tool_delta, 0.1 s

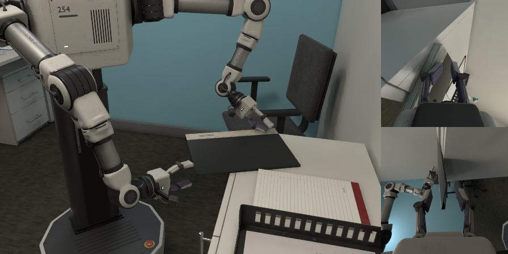R -5 612 900, 78 11 61, -9 99 -7, 56. L 287 584 1168, 68 53 -51, 42 -85 -32, 29. Camera 623, 0 45 89, 100 -1 0

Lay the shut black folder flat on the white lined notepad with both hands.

R502503529512502500480 L500500501500500500499
